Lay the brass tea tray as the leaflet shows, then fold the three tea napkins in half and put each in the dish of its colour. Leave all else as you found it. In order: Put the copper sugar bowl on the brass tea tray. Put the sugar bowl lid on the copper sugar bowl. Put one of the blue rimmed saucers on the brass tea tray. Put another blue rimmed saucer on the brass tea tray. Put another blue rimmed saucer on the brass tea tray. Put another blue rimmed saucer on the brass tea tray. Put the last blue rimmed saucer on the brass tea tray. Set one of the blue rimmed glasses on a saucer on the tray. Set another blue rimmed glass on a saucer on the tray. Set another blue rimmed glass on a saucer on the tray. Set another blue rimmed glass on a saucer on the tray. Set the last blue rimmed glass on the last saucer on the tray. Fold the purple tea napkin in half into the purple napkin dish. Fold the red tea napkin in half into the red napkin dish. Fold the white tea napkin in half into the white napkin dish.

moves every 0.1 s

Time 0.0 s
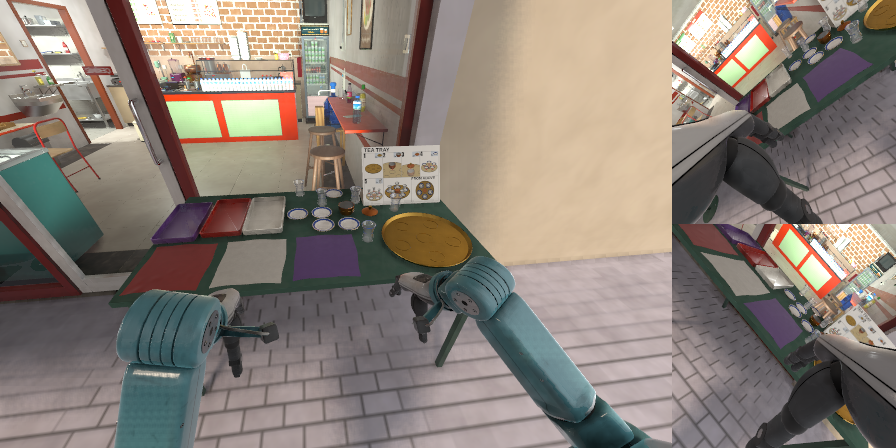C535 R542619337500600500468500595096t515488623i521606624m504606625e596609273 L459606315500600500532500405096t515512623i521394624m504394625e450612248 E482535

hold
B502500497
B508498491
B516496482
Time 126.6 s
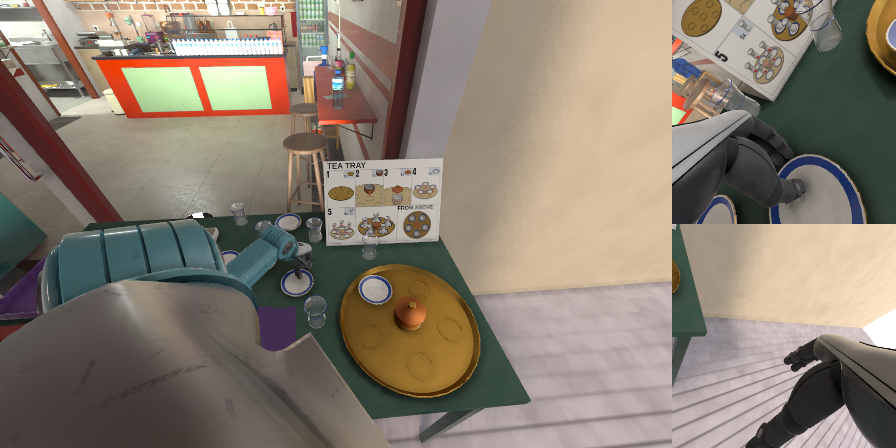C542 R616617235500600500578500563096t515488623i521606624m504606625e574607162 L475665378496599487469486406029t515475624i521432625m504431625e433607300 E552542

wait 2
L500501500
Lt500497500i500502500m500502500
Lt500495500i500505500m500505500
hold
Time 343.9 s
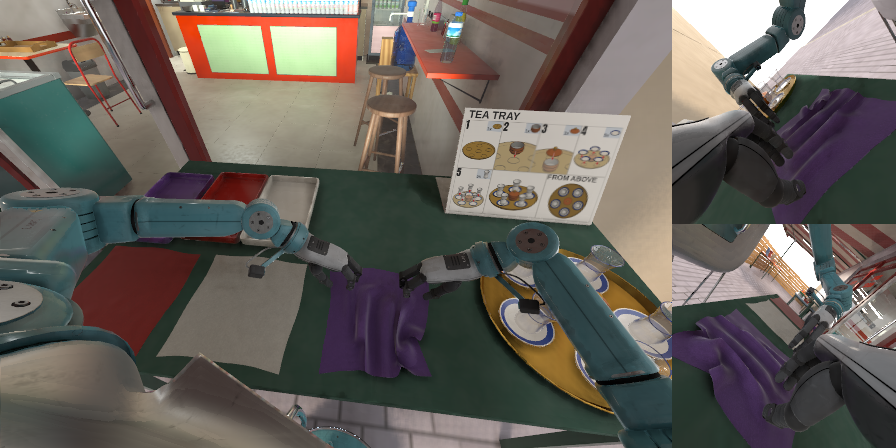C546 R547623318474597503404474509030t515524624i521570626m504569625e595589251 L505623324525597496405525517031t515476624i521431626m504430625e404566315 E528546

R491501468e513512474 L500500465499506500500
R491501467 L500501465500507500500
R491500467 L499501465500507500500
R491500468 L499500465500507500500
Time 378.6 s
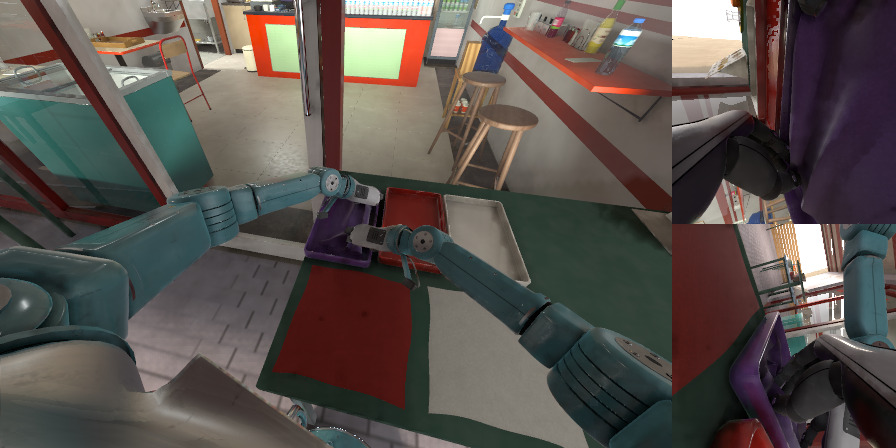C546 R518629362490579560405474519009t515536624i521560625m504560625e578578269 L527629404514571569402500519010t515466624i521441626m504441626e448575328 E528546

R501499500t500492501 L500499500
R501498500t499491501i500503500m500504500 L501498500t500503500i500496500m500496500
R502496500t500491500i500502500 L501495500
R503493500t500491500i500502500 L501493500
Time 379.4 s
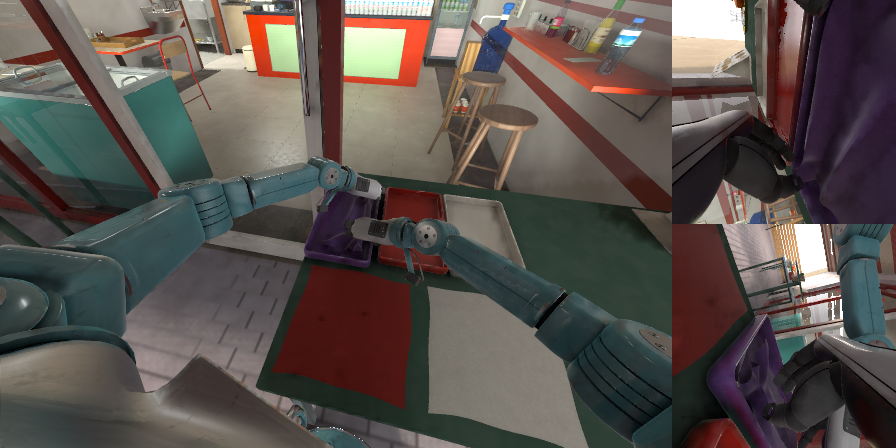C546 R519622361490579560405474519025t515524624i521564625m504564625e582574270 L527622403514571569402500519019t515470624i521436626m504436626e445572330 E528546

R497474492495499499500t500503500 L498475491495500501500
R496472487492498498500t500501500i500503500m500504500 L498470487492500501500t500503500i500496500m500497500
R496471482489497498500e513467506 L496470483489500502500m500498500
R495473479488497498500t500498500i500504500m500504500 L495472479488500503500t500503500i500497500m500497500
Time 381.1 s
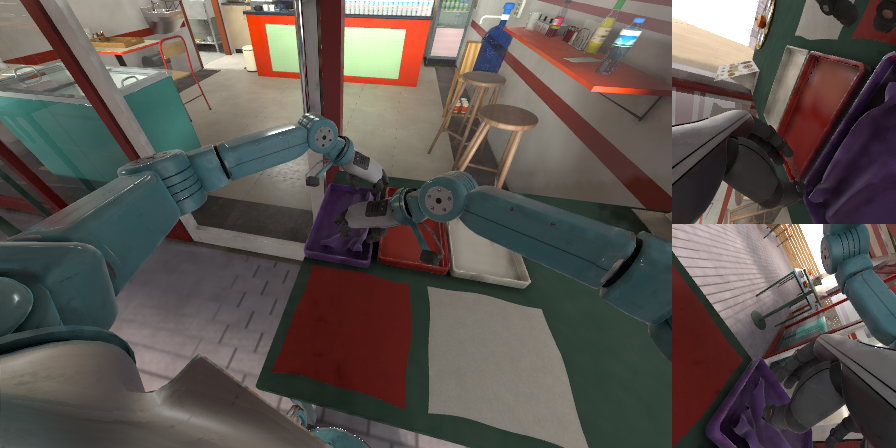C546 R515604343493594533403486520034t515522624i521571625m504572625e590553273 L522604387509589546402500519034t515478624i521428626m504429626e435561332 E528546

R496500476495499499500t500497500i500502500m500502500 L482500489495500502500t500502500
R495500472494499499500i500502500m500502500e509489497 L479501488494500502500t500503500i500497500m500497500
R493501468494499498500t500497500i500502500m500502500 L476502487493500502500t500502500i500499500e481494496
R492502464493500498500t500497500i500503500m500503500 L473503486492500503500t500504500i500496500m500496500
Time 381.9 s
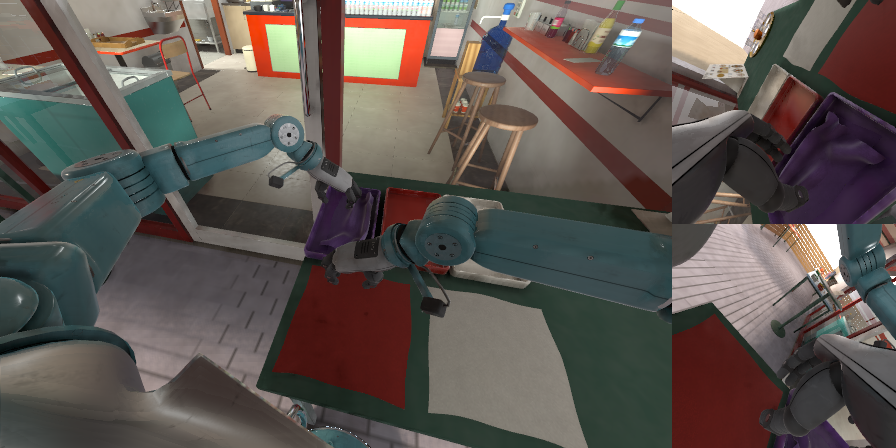C546 R510607315497599516402494520045t515517624i521577626m504577625e597547270 L502607375503597526402497519047t515484624i522422626m504422626e420559328 E528546

R492506462493499498500t500498500 L475508487490500503500t500502500i500499500m500498500
R493509463493500499500t500497500i500503500m500503500e502497500 L476511488491500503500t500505500i500494500m500494500
R493511465494500499500 L478514490491499503500t500502500i500498500m500498500
R494514469495500499500t500497500i500502500m500502500 L481517491492499503500t500505500i500495500m500495500
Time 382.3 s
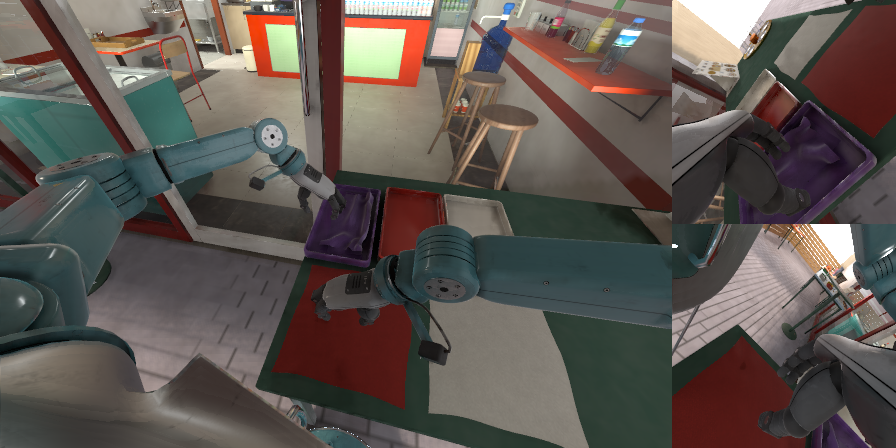C546 R507610299499600507402498520051t515514624i521580626m504580625e598545270 L491611369499599513402496519056t515488624i522418625m504417625e415559325 E528546

R494514474496500499500i500502500 L484518493493500503500t501502500i500499500m500499500
R495515478496500499500m500501500 L487518494494500502500t501504500i500497500m500496500
R496513482497499499500t500499500m500501500 L490516496494500502500m500498500e499501499
R497510486498499500500i500501500 L492512497496500502500t500503500i499497500m500497500e500500499
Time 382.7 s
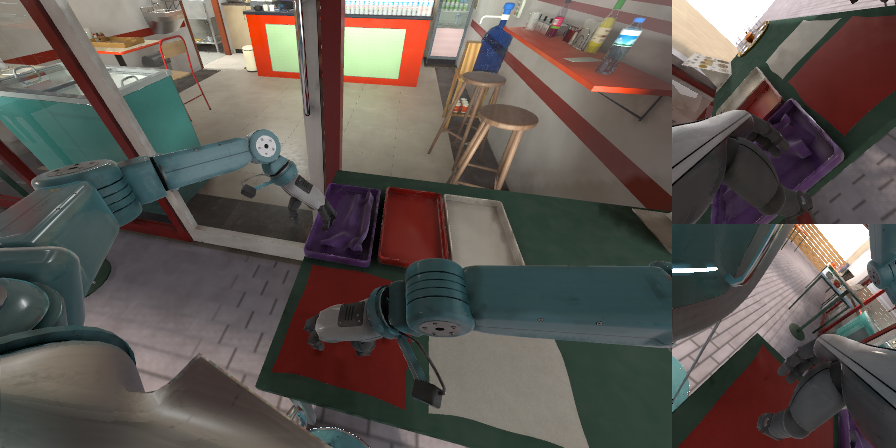C546 R505615289500600502402500519054t515512624i521582626m504582625e597548270 L486618366496600504402495520062t515492624i522415625m504414625e413561324 E528546

R497507489498500500500 L494509498497500501500e500501499
R498504494 L497506498
hold
hold
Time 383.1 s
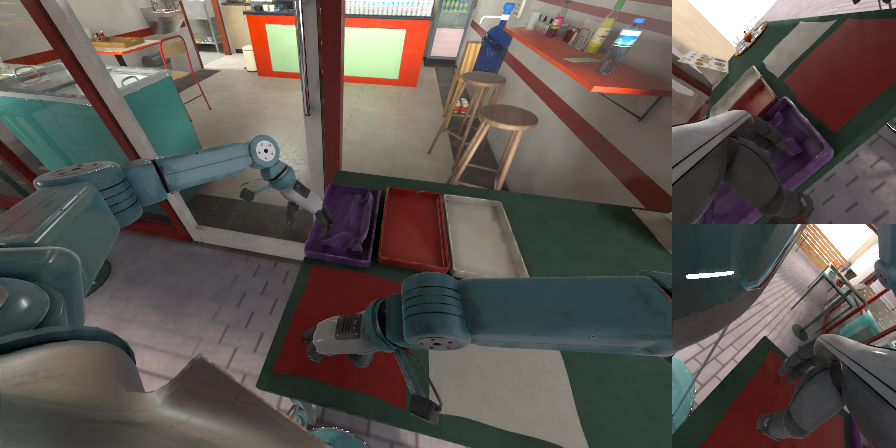C546 R505618286501600500402501520055t515512624i521582626m504582625e597550270 L484621365495600501402495520065t515493624i521413625m504413625e414561323 E528546

hold
L501505499
L503510498
L504514498
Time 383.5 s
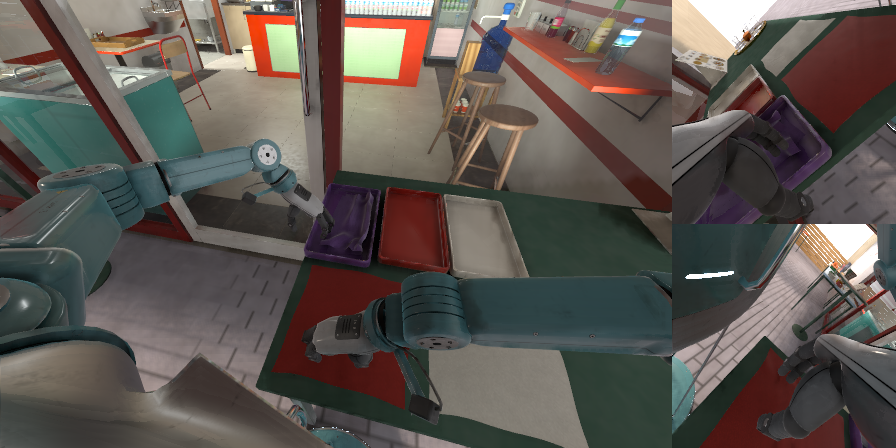C546 R505618286500600500402500520055t515512624i521582626m504582625e597550270 L485624364495600501402495520065t515493624i521413625m504413625e414562323 E528546

L504514498
L502512498
L500509499
L500506500
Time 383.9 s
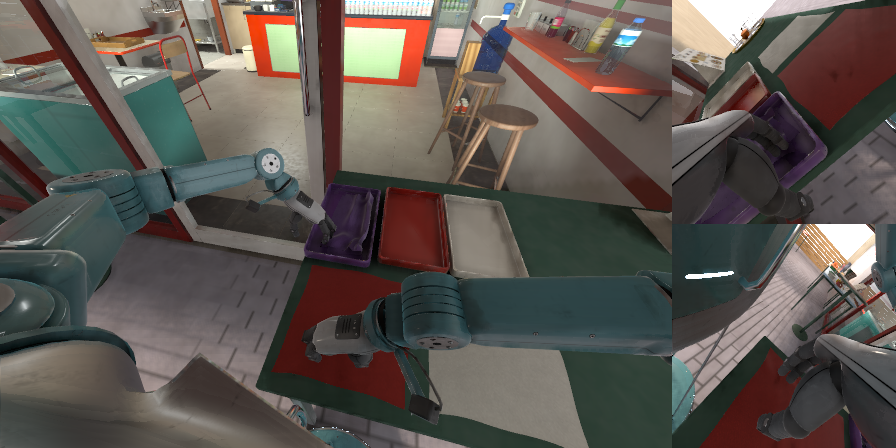C546 R505617286500600500402500519055t515512624i521582626m504582625e597550270 L485628364495600501402495520065t515493624i521413625m504413625e415564323 E528546

L500505501
hold
L500501500
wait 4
L500501500
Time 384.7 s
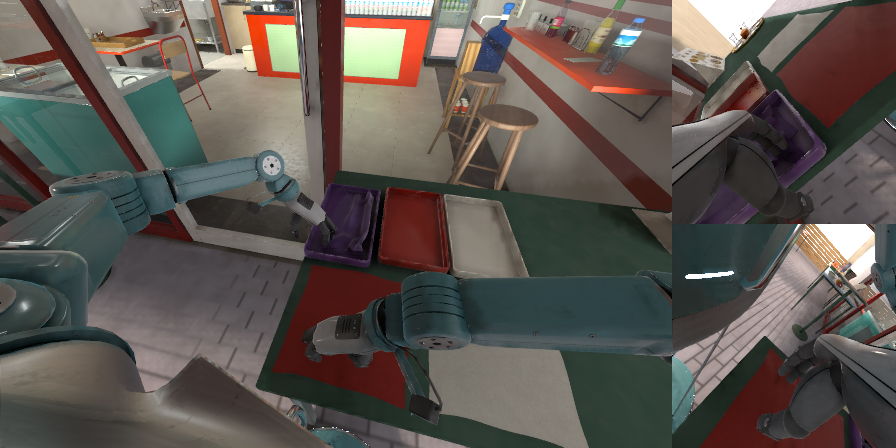C546 R505618286500600500402500519055t515512624i521582626m504582625e597550270 L486629364495600501402495520065t515493624i521413625m504413625e415565323 E528546

L501501498
L502501496
L503500496
L503500496
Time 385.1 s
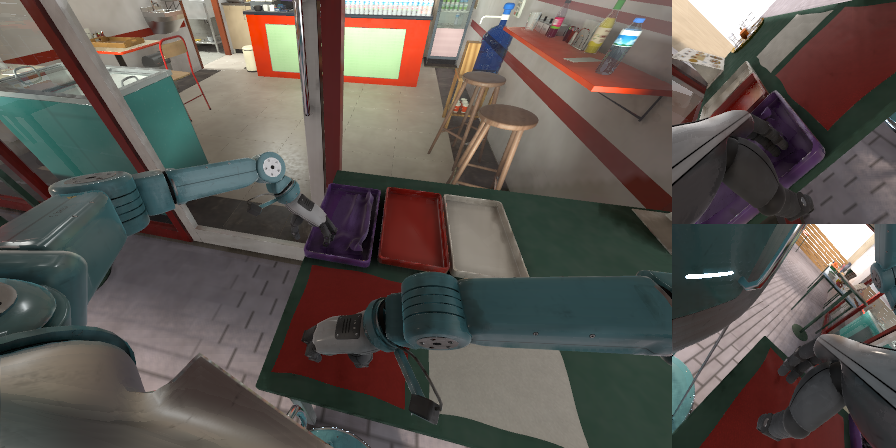C546 R505617286500600500402500519055t515512624i521582626m504582625e597550270 L486630363495600501402495520065t515493624i521413625m504413625e415565323 E528546

L503500496
L502500496
L502500496
L503500496
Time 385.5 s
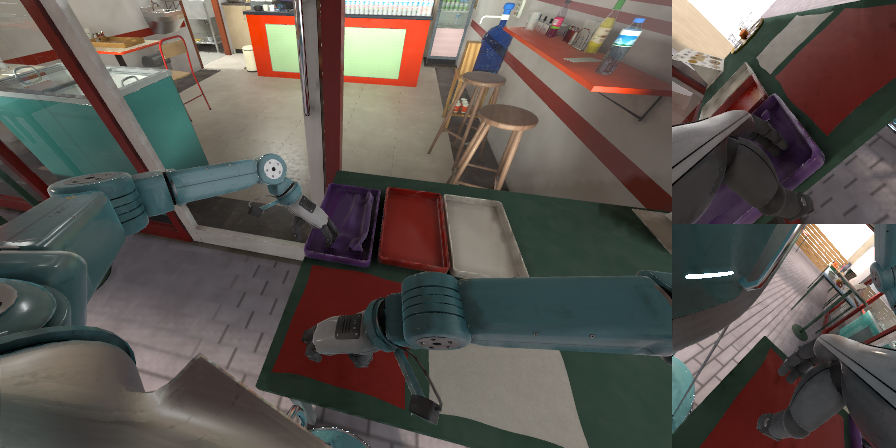C546 R505617286500600500402500519055t515512624i521582626m504582625e597550270 L487630361495600501402495520065t515493624i521413625m504413625e415565323 E528546

L503500496
L503500496
L502500495
L502499496
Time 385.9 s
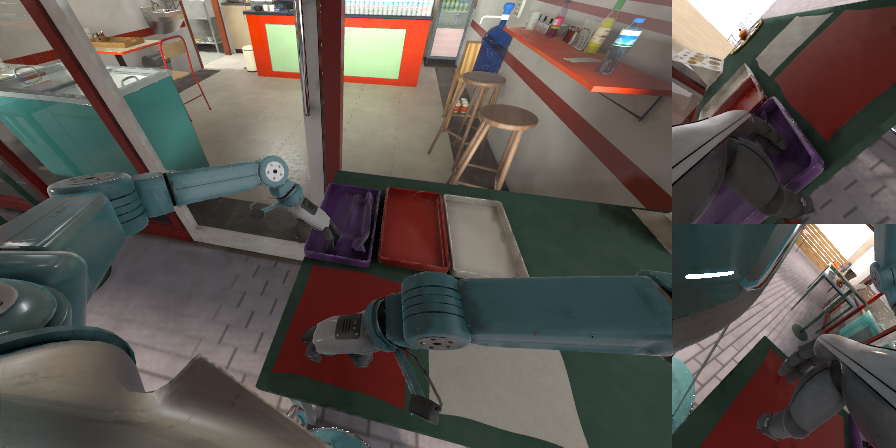C546 R505618286500600500402500519055t515512624i521582626m504582625e597550270 L488630360495600501402495520065t515493624i521413625m504413625e415565323 E528546

L501496498
L501492500t500499500i500501500m500501500
L500485500
L500480499m501500500
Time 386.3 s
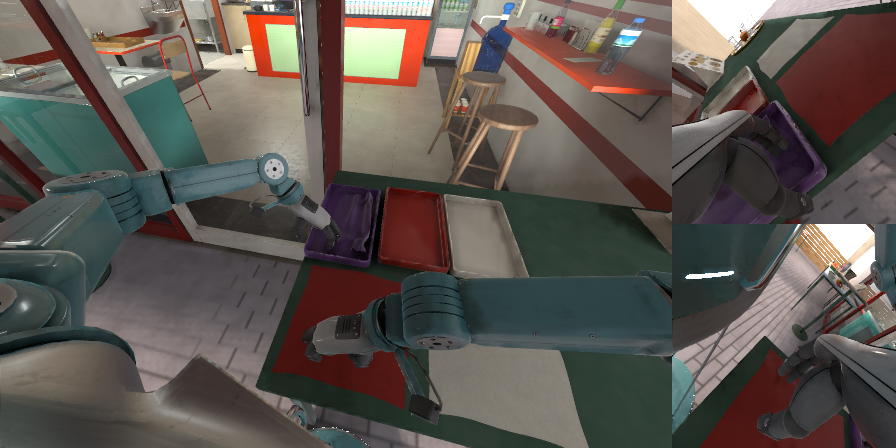C546 R505618286500600500402500519055t515512624i521582626m504582625e597550270 L489626359495600501402495520064t515493624i521414625m504413625e414564323 E528546

L501478497t500495500i500503500m500501500
L503480495t500499500i500501500
L502488496m500501500
L501495498
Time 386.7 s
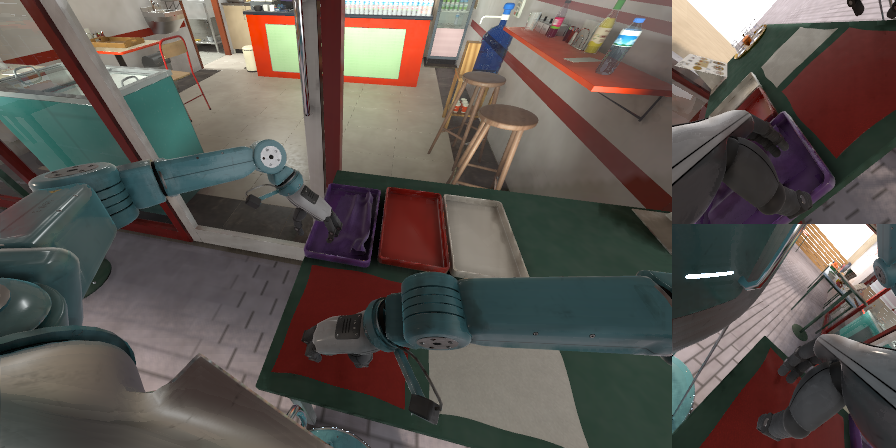C546 R505618286500600500402500519055t515512624i521582626m504582625e597550270 L490619357495600501402495520061t515491624i521415625m504414625e412561323 E528546

hold
hold
hold
L504500495m500501500
Rt500499500m500501500 L509500489m500500501
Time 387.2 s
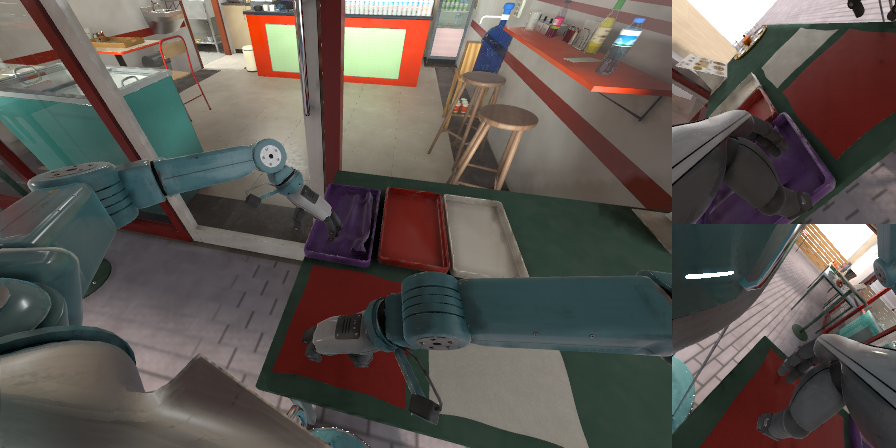C546 R505618286500600500402500519055t515512624i521582626m504582625e597550270 L490618357495600501402495520062t515491624i521415625m504414625e412561323 E528546

R499501500 L513501484t500499500i500501500m500501500
Ri500501500 L515501482500500499500m500502500e501499501
R499502500t500499500 L518501479t500495500i500503500e503499502
R499503500 L520500478499500499500t500498500i500502500m500502500
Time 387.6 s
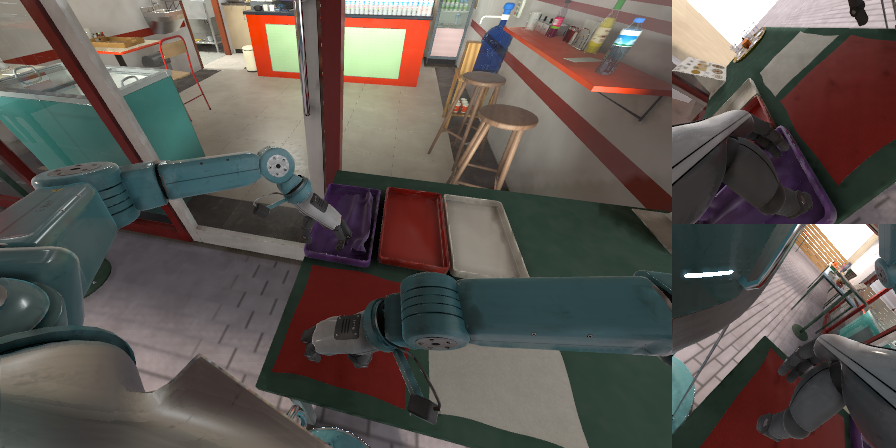C546 R504618286501600500402500519057t515511624i521583626m504583625e596550270 L496619349496600501402496520059t515490624i521416625m504416625e413561323 E528546

R499504500 L523501477499500498500t500495500i500503500
R499505500 L525501477t500501500i501500500
R498506500 L525503477
R498507499 L526504479500500499500
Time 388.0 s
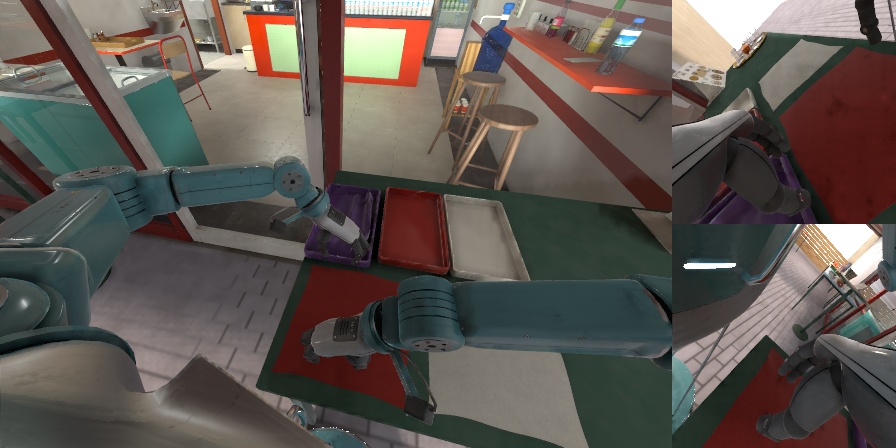C546 R504620286500600500402500519057t515511624i521583626m504583625e596552270 L507619340497600501402497519056t515488624i521418625m504417625e418564325 E528546

R498510500 L525510481500500498500
R499513500 L523515485
R499516500 L515518490
R500516500 L506518496
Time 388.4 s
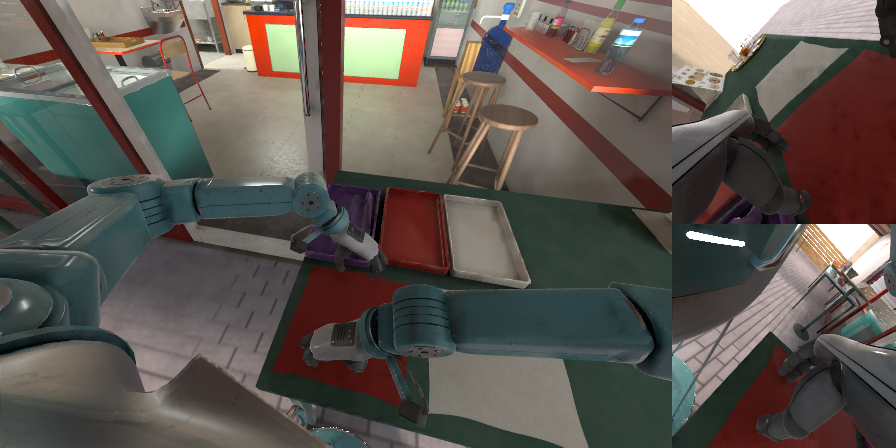C546 R503625286501600500402501519057t515511624i521583626m504583625e595556270 L516625334499600500402499519057t515489624i522417625m504417625e424568326 E528546

R500516500 L501518499
R500515501 L501516500
R500513501 L500513500
R500510500 L500510500
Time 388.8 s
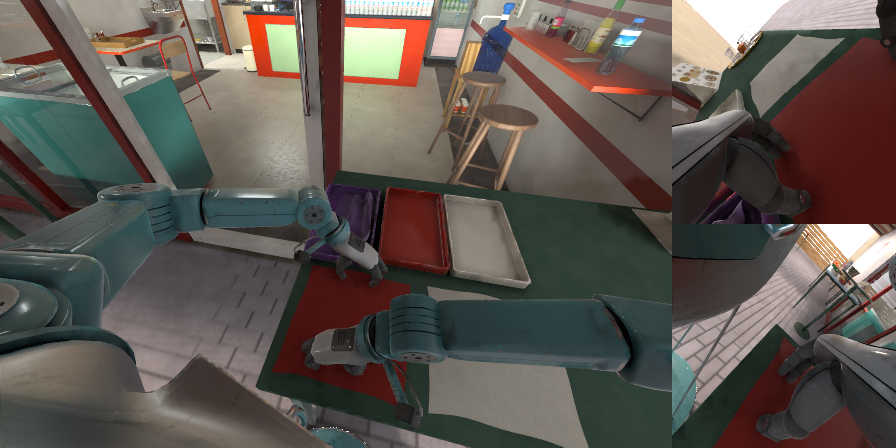C546 R503631286500600500402500520057t515511624i521583626m504583625e594560270 L516631334499600500402499519057t515489624i522417625m504417625e425571325 E528546

R500506500
Rm500501500
L499503500499500500500
Ri500501500 Li499499500
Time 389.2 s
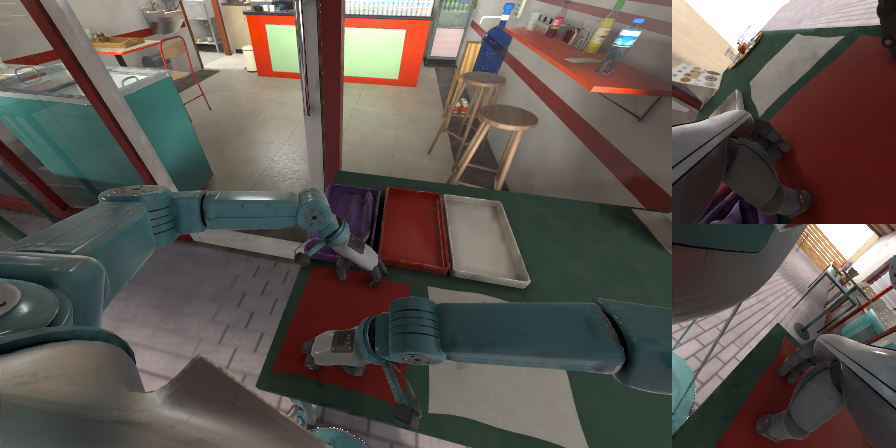C546 R503632286500600500402500519057t515510624i521582625m504582625e594561270 L516632334500600500402500519056t515489624i521418625m504418625e425572325 E528546

Rm500502500 Lm500499500
hold
Rt500504500i500498500m500499500 Lt500496500i500502500m500501500
Rt501513499i500492499m500496500 Lt501488499i500508500m500504500
Rt501521497i499487498m500493499 Lt501480498i500513499m500506500
